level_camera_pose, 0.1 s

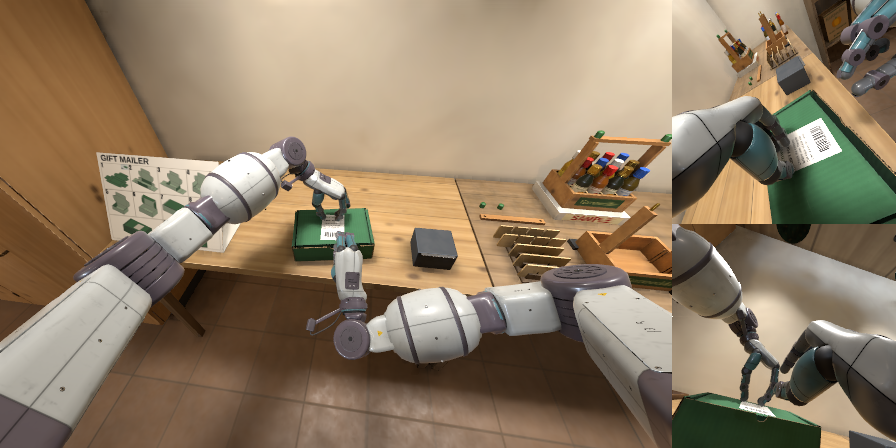R 9 531 456, -15 28 95, 16 -94 31, 7, tips 21 38 154, 23 78 155, 8 54 93. L -17 577 617, 1 100 0, -100 1 -4, 28, tips 19 -32 154, 30 -80 155, 6 -80 154. Base. Head -6 45. Camera 1455, 0 71 71, 100 0 0
R502633364485528595516406531007t500500500i500500500m500500500 L496644404501600500400501496028t500500500i500500500m500500500 B500500500 E500500

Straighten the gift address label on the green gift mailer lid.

R512629357481535592504407536007 L496646403501600499400501496026t502498499i500499500
